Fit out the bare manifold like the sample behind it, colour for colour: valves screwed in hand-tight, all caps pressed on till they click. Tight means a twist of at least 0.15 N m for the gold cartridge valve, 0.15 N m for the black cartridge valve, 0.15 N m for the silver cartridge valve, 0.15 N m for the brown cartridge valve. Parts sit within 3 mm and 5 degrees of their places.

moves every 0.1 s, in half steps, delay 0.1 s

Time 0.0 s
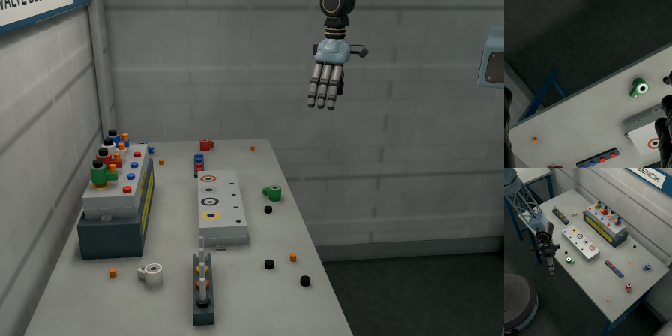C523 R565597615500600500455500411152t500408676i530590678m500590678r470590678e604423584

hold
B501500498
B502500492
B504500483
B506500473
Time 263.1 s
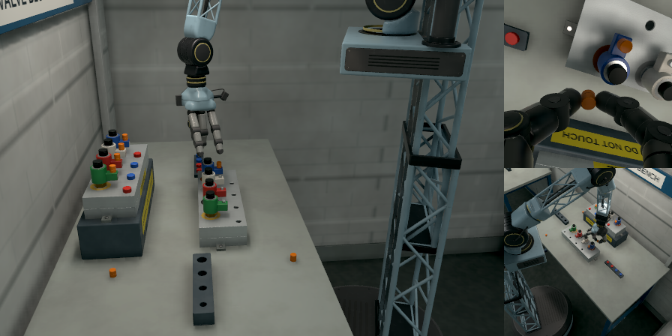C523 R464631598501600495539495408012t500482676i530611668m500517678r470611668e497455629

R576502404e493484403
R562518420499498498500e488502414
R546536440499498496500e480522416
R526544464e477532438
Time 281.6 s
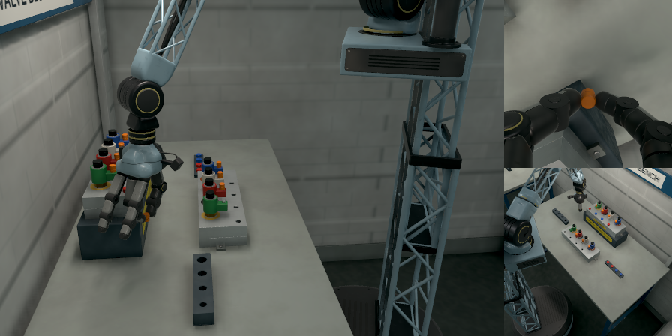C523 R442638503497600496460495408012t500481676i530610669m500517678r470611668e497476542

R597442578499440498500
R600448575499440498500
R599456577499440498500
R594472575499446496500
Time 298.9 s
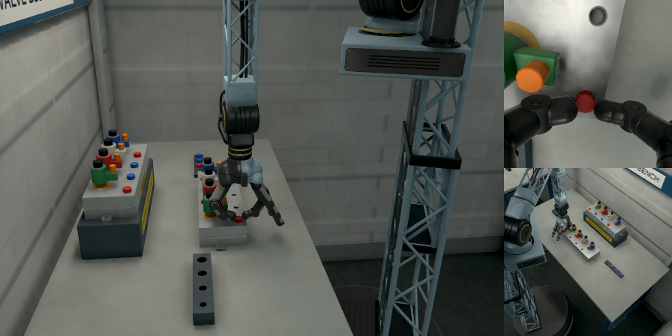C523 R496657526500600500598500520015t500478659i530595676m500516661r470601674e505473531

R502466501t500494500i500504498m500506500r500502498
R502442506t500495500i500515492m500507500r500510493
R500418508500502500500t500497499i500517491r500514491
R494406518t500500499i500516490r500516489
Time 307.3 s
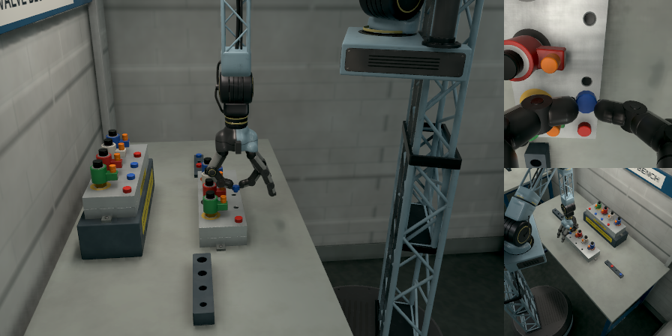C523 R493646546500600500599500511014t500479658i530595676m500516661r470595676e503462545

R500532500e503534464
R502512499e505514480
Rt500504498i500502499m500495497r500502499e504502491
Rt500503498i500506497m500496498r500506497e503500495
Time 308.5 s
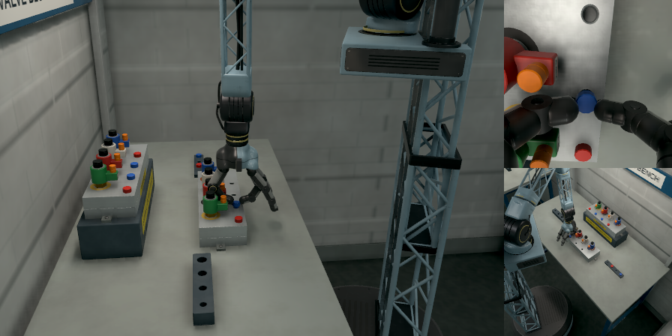C523 R493656546500600500599500511014t500479658i530598675m500516661r470599674e502472536

R500510500t500507497i500498501m500489495r500497502e500512492
R500512500i500498501m500490495r500497501e501512489
R500512500t500507496r500498501e501514489
R500500500t500509496i500499500m500488494r500499500
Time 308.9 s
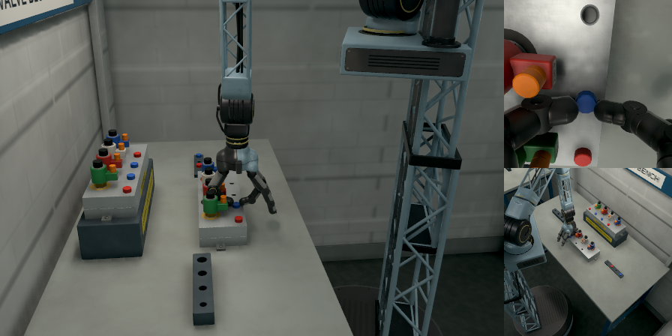C523 R493658546500600500599500511014t500479658i530596676m500516660r470596676e502473534

Rt500509496m500486494
hold
Rm500486493
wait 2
Rt500508496m500488494
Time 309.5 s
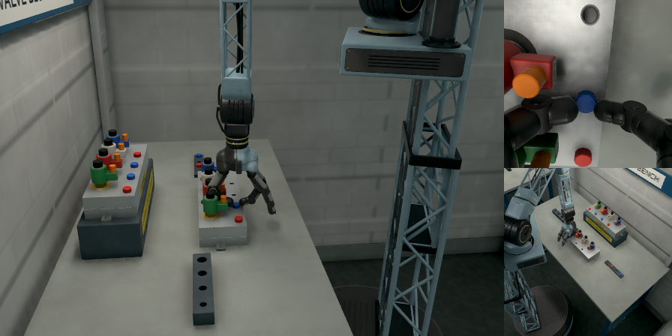C523 R493657546500600500599500511014t500478659i530594676m500516661r470594676e503473534

Rt500503499m500495498
Rt500499500m500500501
Rm500501500
R501500502t500499500
R501498502
R501484502t500499500m500502500
R500466500t500495500m500505500
R499440502i500514493m500507500r500513493
R498418507t500497500i500517491r500520489
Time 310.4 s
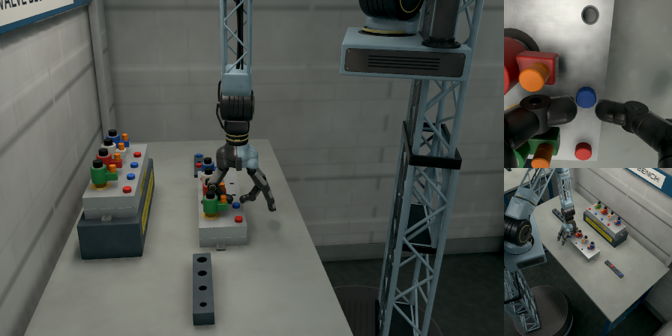C523 R493654546499600500599501511018t500477659i530594676m500518660r470594676e503470536

R494404510i500517490
R494398516t500500499i500516489r500514490e498404635
R491402521i500514490r500512491e503414638
R488410526i500511492r500510492e506426635
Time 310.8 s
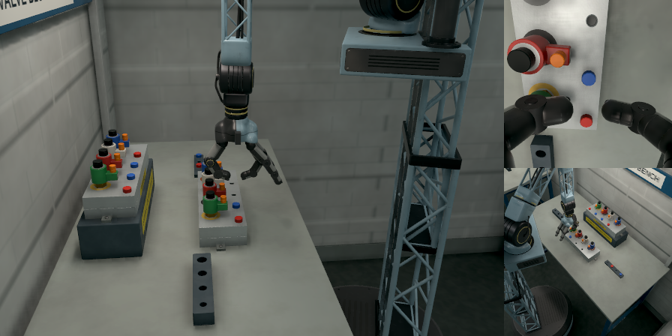C523 R492635548499600500599501511026t500474658i530613666m500523661r470614665e504451556

R485418531r500506495e509440630
R477424539i500502498r500503497e514450625
R475434548e515460620
R470450560i500502498e511474613
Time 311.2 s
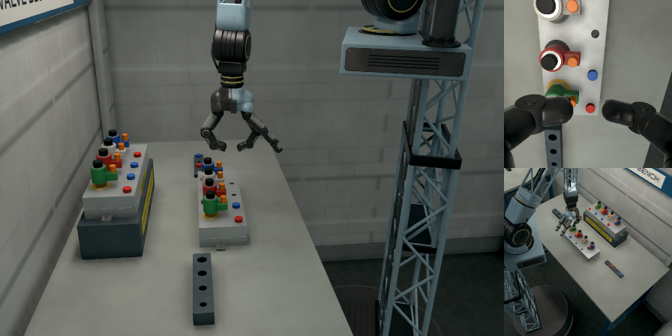C523 R489617554499600500599501511026t500474657i530623659m500524661r470623658e508437580

R464470574i500504497e504488602
R456496584499500498500e493506593
R452516591i500502498e481522586
R445536599e472538582
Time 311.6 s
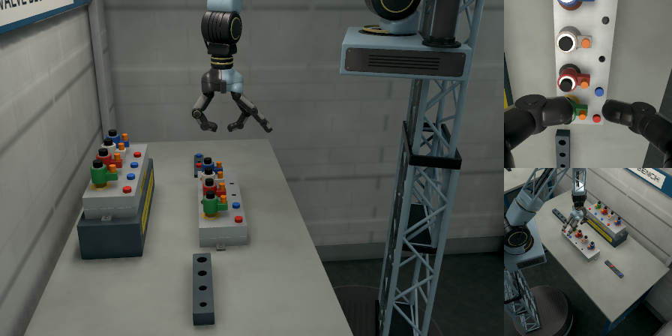C523 R482610568500600500599500511026t500474657i530624658m500524661r470624657e509433601

R441548606e467548581
R443556612
R444558616
R449558619
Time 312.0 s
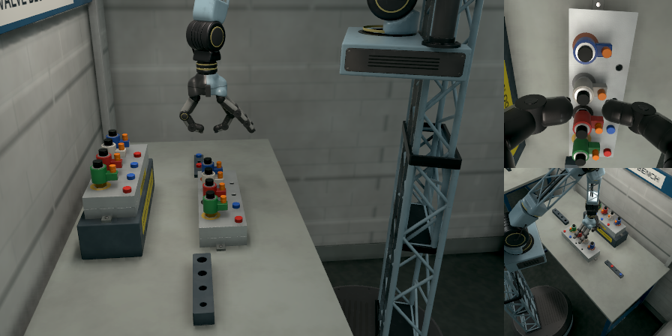C523 R470619590501600500599500511026t500474657i530625657m500524661r470624657e503443620

R453558622
R460558622
R466558621
R474558621
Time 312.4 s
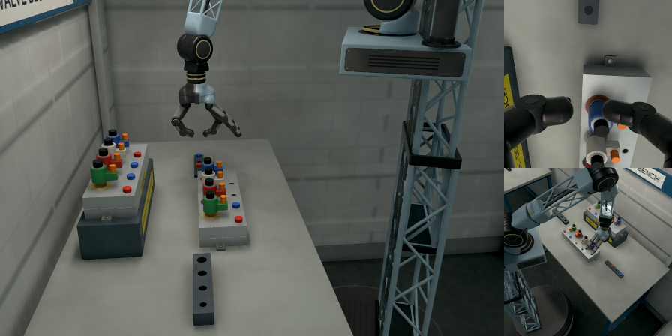C523 R460632615501600500599499511026t500474657i530625657m500524661r470624657e500457640

R483560622
R487560625
R489560625
R492558620
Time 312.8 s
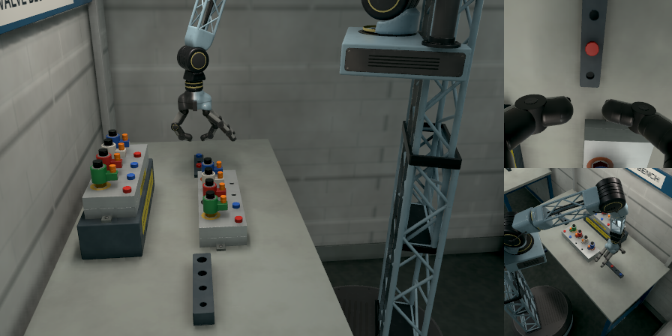C523 R456645641501600499599499511026t500474657i530625657m500524661r470624657e502471660

R496556613
R498552594e527560565
R498550571e525562557
R497544542
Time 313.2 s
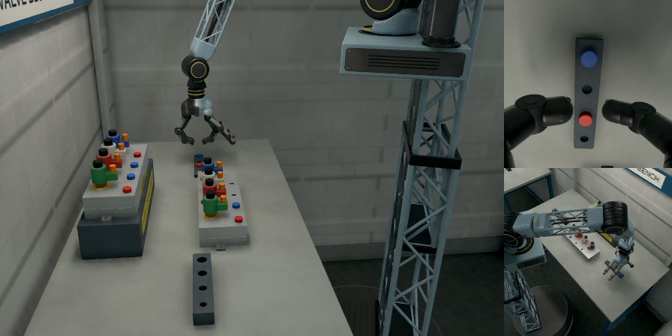C523 R455657665501600499599500511026t500474657i530625657m500524661r470624657e508485677

R498536517
R499522504
hold
hold
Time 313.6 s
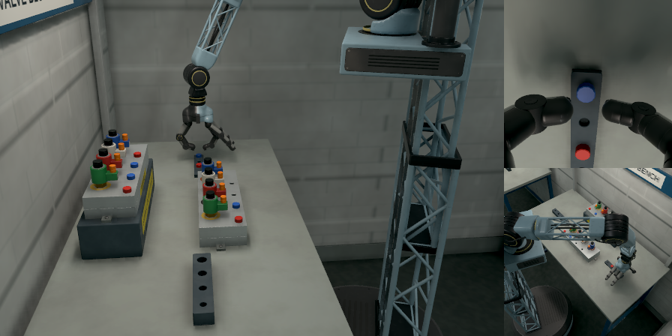C523 R454664670500600500599500511026t500474657i530625657m500524661r470624657e509494682

hold
R499504498
R500510500
R500516500
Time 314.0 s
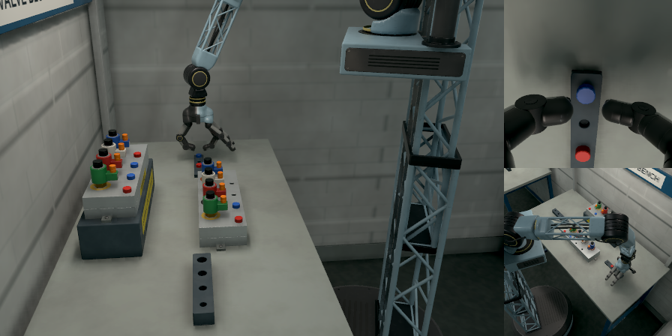C523 R454665671500600500599500511026t500474657i530625657m500524661r470624657e509494682

R500518500
R500518500
R500516500t500502500m500498499
R502512499t500505500m500494499
